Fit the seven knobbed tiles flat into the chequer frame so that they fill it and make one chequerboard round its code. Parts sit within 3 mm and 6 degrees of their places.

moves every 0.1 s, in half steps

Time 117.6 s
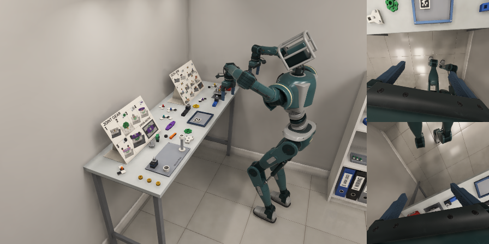C532 R635704749499600500433499426110e699668783 L574710673501600500567500574110e585647599

hold
B503501502
B509504508
B518508516
B528513524
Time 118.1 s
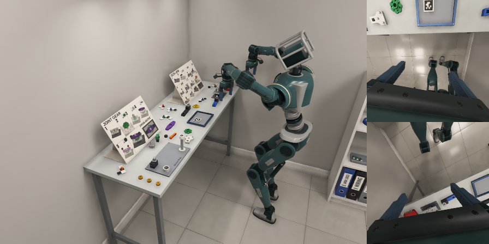C532 R627704749499600500435499424110e692668785 L569710671500600500564500577110e582647598

B536517531
B543520537
B549523543
B553526547
B557528550
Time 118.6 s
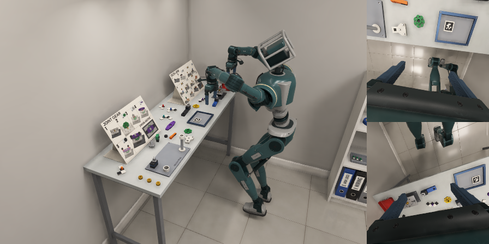C532 R585704745499600499448499414110e647668791 L540710659501600500551500586110e567647589

B559529552
B559529552
B558529552
B556528550
B553526547
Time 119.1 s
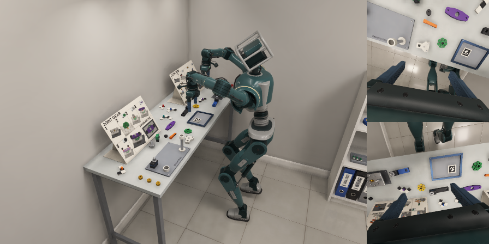C532 R535704730500600499466499406110e587668787 L508710637501600500533500594110e548647574

B548523543
B543520537
B536516531
B528513524
B519509517
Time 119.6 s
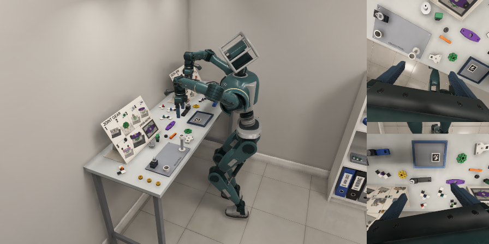C532 R506704716500600499478499402110e547668779 L491710620501600500521500598110e537647562

B509504509
hold
hold
hold
hold
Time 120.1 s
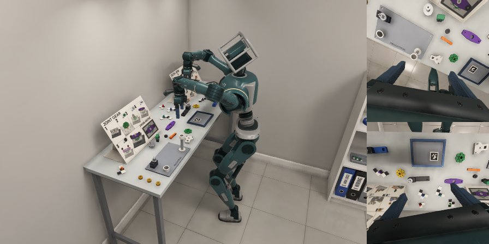C532 R505704715500600499479499402110e543668778 L490710619501600500520500598110e537647560

hold
hold
R491510509502504501460
R476522519501508503460
R456540535502516505460
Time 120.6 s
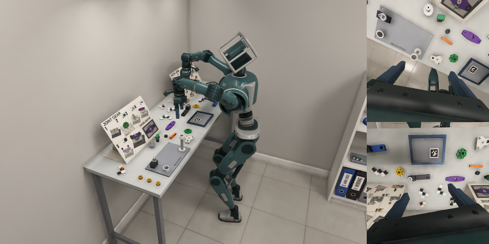C532 R501708718498600500475499403093e543669778 L490710619501600500520500598110e536647560

R437556552502522508460
R425568561502526508460
R420574566504530509460
R417578568506530510460
R414578569506530510467
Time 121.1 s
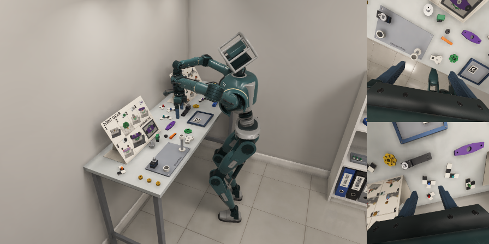C532 R479727736491599505450500413048e542679780 L490710619501600500520500598110e536647560

R414576569506530510500
R415572567506530510500e478528481
R418570566506530510500e473524474
R421568564508528511500
R434564553507522508500
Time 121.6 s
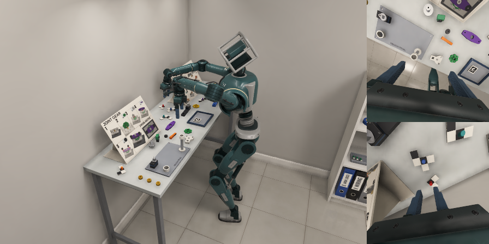C532 R457747754486598514428500431029e535687774 L490710619501600500520500598110e536647560

R448554540506518506500
R467540523
R484528509501504503500
R494514503
R497504501
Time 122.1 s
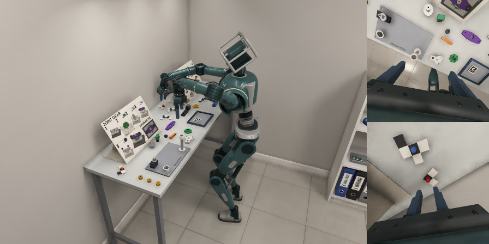C532 R451756759485597517423499436029e531693768 L490710619501600500520500598110e536647560

hold
hold
R498516499
R496536498
R496556498
R498564499
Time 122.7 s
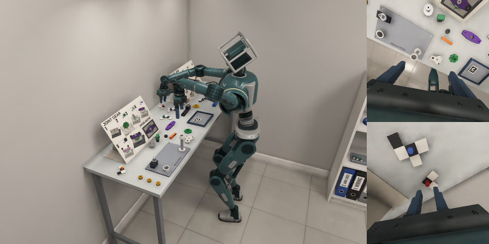C532 R450763758485597517423499436029e530696766 L490710619501600500520500598110e536647560

R499554497
R498534499
R500516500
hold
hold
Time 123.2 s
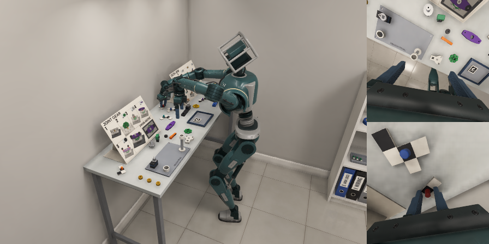C532 R450772758485597517423499436029e530701765 L490710619501600500520500598110e536647560

R500500500500500500471
hold
hold
hold
hold
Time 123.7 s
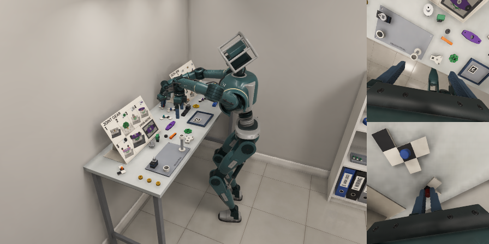C532 R450772758485597517423499436012e530701765 L490710619501600500520500598110e536647560

hold
R500498500
R499482502
R497460501
R500432500
R503412499
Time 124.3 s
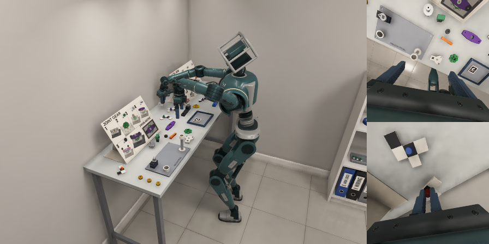C532 R450760758485597517424499436012e530696766 L490710619501600500520500598110e536647560

R503422499
R500448500
R497474501
hold
hold
hold
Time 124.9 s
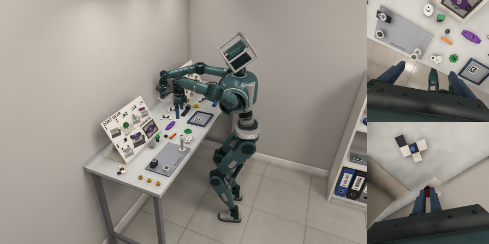C532 R450750758485597517423499436012e530690767 L490710619501600500520500598110e536647560

R508502493500510500500
R519502483500522500500
R535500469500542500500
R549498456500562500500
R564498442500582500500
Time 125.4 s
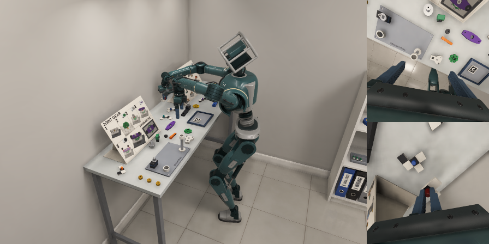C532 R457751752490597521407499462012e531690769 L490710619501600500520500598110e536647560

R576500432498596499500
R582500426498602499500
R584502423499602497500
R583502425499602497500
R584502427500602500500e502506505
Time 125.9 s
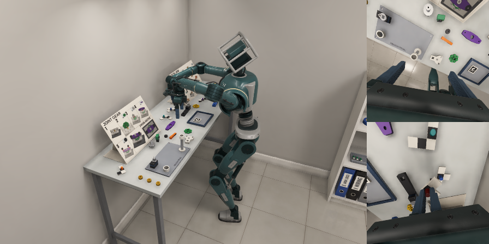C532 R479751732511597520415499553012e531691769 L490710619501600500520500598110e536647560

R583502425500604500500e503504506
R580500421498604499500
R579498418498604499500
R581498419498604499500
R581500419498602499500
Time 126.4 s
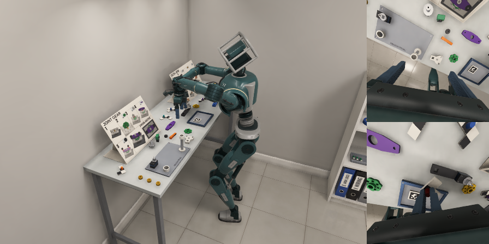C532 R501750711521598502497498600012e533693772 L490710619501600500520500598110e536647560

R578502420498602499500
R574504420496600498500
R568506423498596499500
R560518433498584499500e496504495
R549534445498570499500
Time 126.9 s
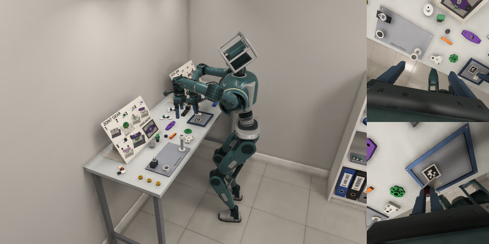C532 R521753691514598484577499564012e534695772 L490710619501600500520500598110e536647560

R534554464498548499500
R518568480498526499500
R507556492
R501536498500504500500
R500518500
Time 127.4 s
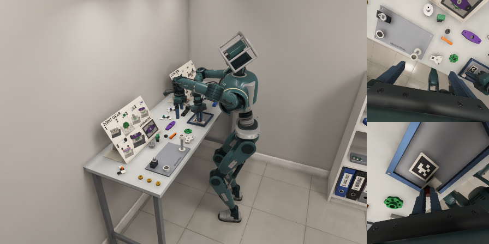C532 R526767686511597480590499544012e533703770 L490710619501600500520500598110e536647560

hold
hold
hold
R498500499500496500500
R497500496499494502500
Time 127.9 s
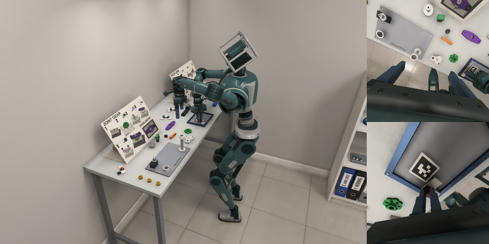C532 R526768686511597480589499545012e533703769 L490710619501600500520500598110e536647560

R499504497
R501508498500498500500
R498508499
R498508499
R499508497
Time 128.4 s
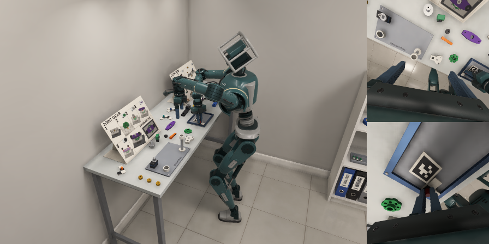C532 R526769685511597481589499546012e533704769 L490710619501600500520500598110e536647560

R499508497
R499506497
hold
hold
R500500500
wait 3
R500500500500500500515
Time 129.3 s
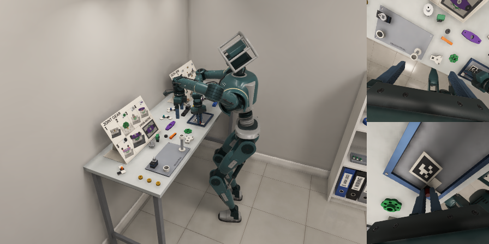C532 R526770685511597480589499546012e533704769 L490710619501600500520500598110e536647560

R500500500500500500507
hold
hold
R500496500500500500510
R500484500
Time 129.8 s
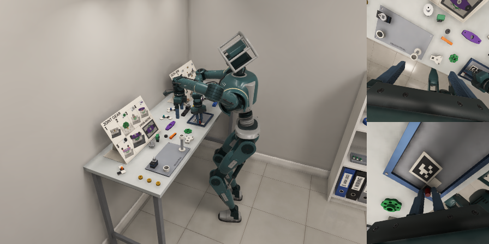C532 R526769685511597480589499546024e533704769 L490710619501600500520500598110e536647560

R502464505
R505438521502504501500
R507426545504510502500
R510444581505518503500
R512470611506524501500
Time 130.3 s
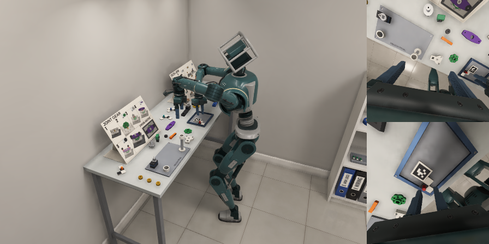C532 R527755695508598482592500539029e539696778 L490710619501600500520500598110e536647560

R514488631506528501500
R517496635508528502500e625484587
R518498633511528501500e626480570
R514500631509528500500
R513500630509528500500
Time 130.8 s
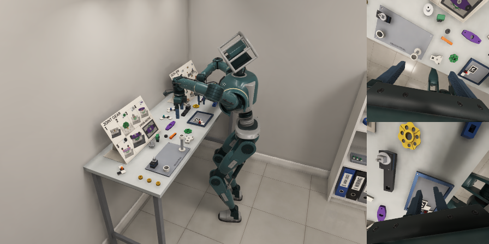C532 R532753732502599487599500513029e573692800 L490710619501600500520500598110e536647560

R513502630510530499500
R513504633510530499500
R515506634510528499500
R516504632510528499500
R514502624510526499500
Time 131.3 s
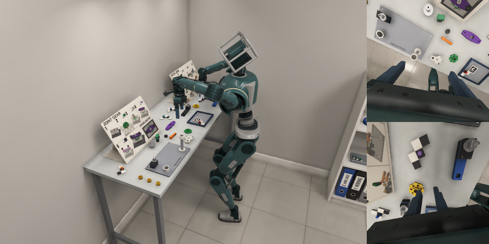C532 R536753768500600495599499485029e603691803 L490710619501600500520500598110e536647560

R511506604508522498500
R509510578505516498500
R506516547504510500500
R505516521
R502510505
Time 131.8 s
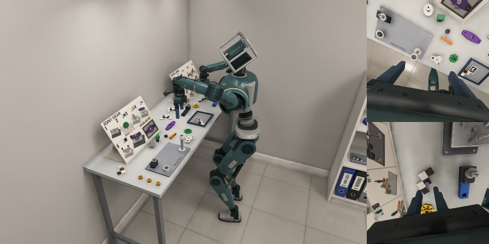C532 R538756786500600499596500472029e611691802 L490710619501600500520500598110e536647560

hold
R500500500
hold
R500504500
R499520502
R499538502501500498500
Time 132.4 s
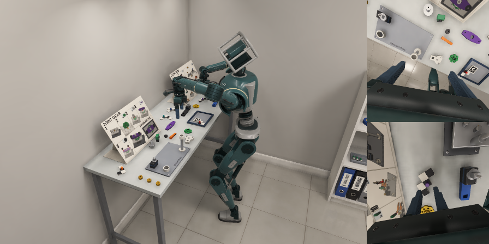C532 R538758786500600500596500472029e610691802 L490710619501600500520500598110e536647560

R499554502
R499558502
R499546502
R499528502
R501512498
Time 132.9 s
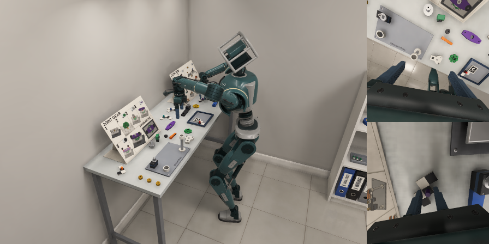C532 R538771787501600500596499473029e607692803 L490710619501600500520500598110e536647560

hold
hold
R500500500500500500471
hold
hold
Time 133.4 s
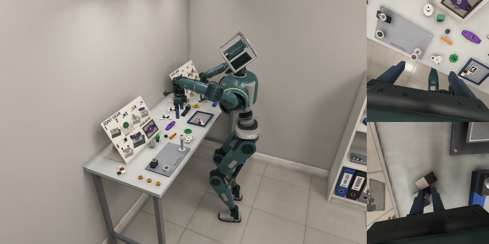C532 R538771787501600500596499473015e607692803 L490710619501600500520500598110e536647560

hold
hold
hold
R500494500
R500478500
R498454499
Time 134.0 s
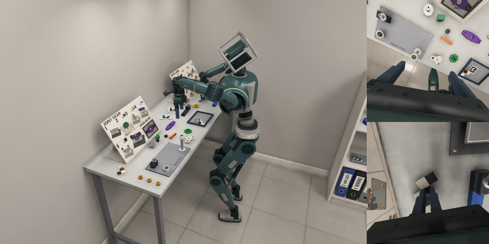C532 R538769787501600500596499473012e607692803 L490710619501600500520500598110e536647560

R497426501
R499414502
R500428500
R500454500
R502480501
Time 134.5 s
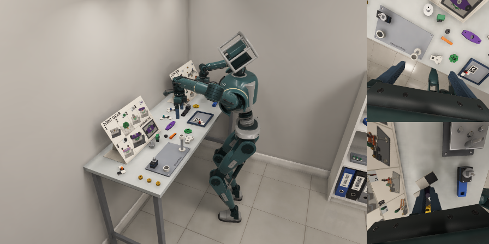C532 R538751787501600500596499473012e610690802 L490710619501600500520500598110e536647560

R502494501
hold
hold
R494502485500496500500
R490502469500488500500
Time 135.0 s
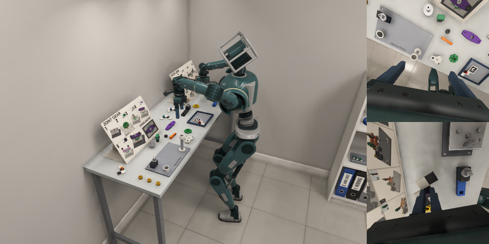C532 R537750786501600500596499474012e610690802 L490710619501600500520500598110e536647560

R483500452500464500500
R479500438500440500500
R474500431500418500500
R472502430500404500500
R475502429500400500500
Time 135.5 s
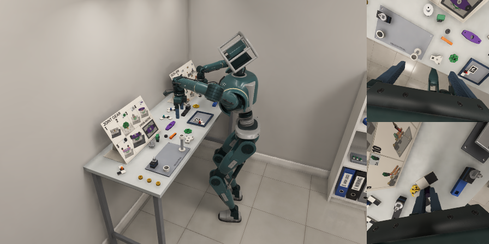C532 R531750769501600501594499535012e597692803 L490710619501600500520500598110e536647560

R475502429499398502500
R475500429497398501500e434498496
R477498430498398499500e431496492
R481498430500398500500
R487502429500398500500
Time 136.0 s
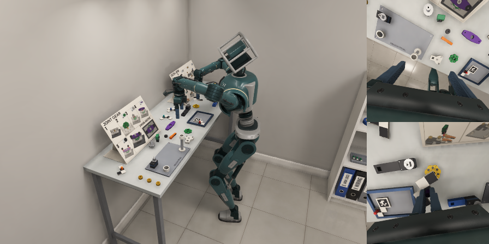C532 R524751750500600501522499597012e578693801 L490710619501600500520500598110e536647560

R493500430500400500500
R499498431500400500500
R506498428498398499500
R511500426498398499500
R513500427500398500500e438500468
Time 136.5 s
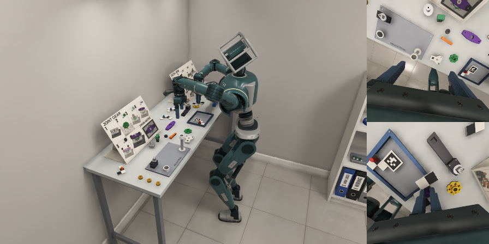C532 R524750729500600501432499573012e561695795 L490710619501600500520500598110e536647560

R513500427500398500500e437494465
R515500428498398499500
R515500428498398499500
R515500428500400500500
R514504430500402500500
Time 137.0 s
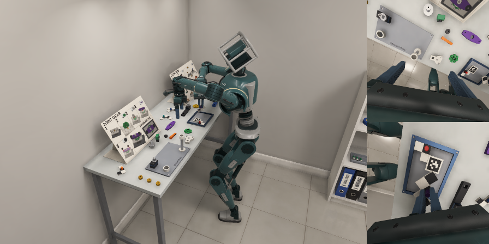C532 R529751708499600501401499483012e543695782 L490710619501600500520500598110e536647560

R512518436498410499500e450506445
R510538444498424499500
R507556463500450500500
R502566480500476500500
R499554493499490502500
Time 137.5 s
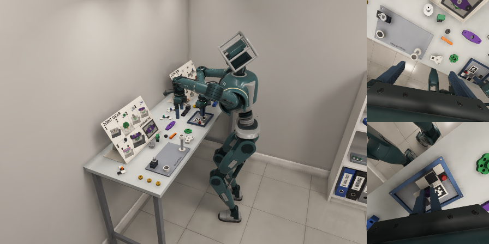C532 R531762696500600501428500431012e534701771 L490710619501600500520500598110e536646560

R499534497
R500514500
hold
hold
R500500500
R500504500
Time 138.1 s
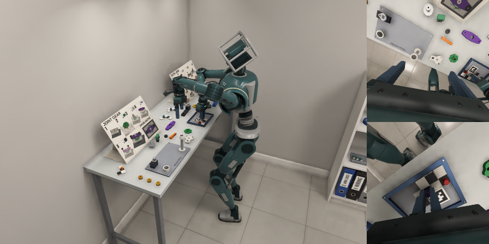C532 R531767695499600500429499430012e534704771 L490710619501600500520500598110e536646560

R501506503498500499500
R501508503
R500508500
R498508499
R497508496
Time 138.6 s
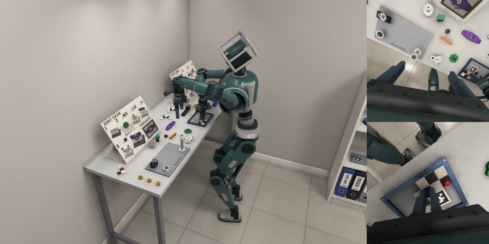C532 R531769696499600499429499430012e535705771 L490710619501600500520500598110e536646560

R499508497
R499508497
hold
R499506497500500500500
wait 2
R500500500
hold
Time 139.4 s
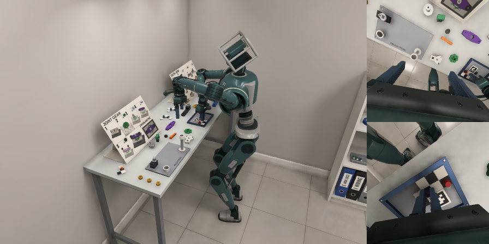C532 R531770695500600500429499430012e535705771 L490710619501600500520500598110e536646560

hold
hold
R498500499500500500515
R498500499500500500507
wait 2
R502494501500500500510
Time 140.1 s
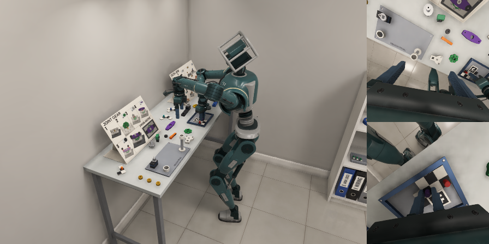C532 R531770695499600500428499430019e534705770 L490710619501600500520500598110e536646560

R503482499
R501462503500502500500
R499438518500504500500
R501428544500510500500
R500444578500520500500
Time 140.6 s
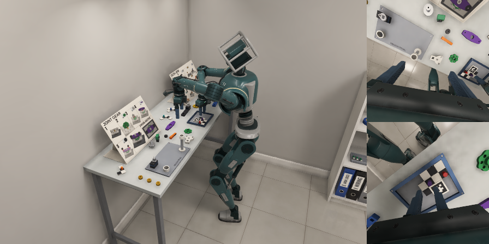C532 R531757700499600499426499433029e537698776 L490710619501600500520500598110e536646560

R502466604501528498500
R501486617501530498500
R501496622500532500500
R498502627500532500500
R500504628501532498500
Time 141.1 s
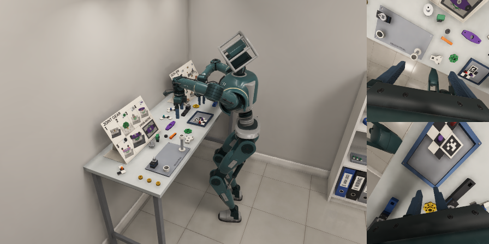C532 R531753732499600499410499457029e568694798 L490710619501600500520500598110e536646560

R500502628503534499500
R501500626502534501500
R501500626500532500500
R502500629501532498500
R502500629503532499500
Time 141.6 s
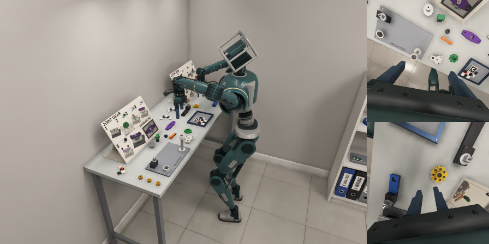C532 R531753768500600499401500487029e598691803 L490710619501600500520500598110e536646560

R507500627502532501500
R515500627502534501500
R524500625502534501500
R537500619502534501500
R546500615501534498500
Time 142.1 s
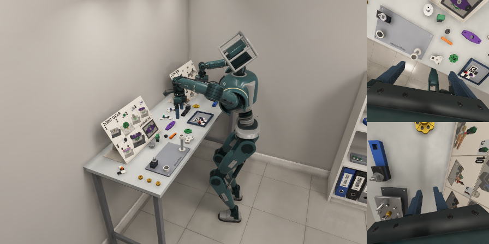C532 R537753802499600500402499520029e612689802 L490710619501600500520500598110e536646560

R554498614501532498500e537502491 Le501500498
R560500611502532501500
R563500610502532501500
R563502610501532498500
R560502611501532498500
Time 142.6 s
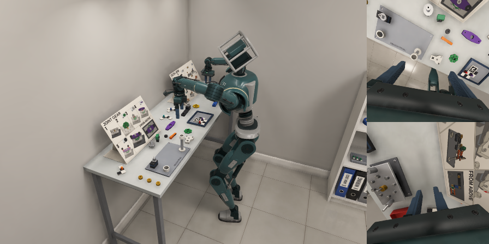C532 R553753834500600500413500549029e620689800 L490710619501600500520500598110e536646560

R560504611503532499500
R557504607502532501500
R553504595502528501500
R544506577503522499500
R532510554503516499500
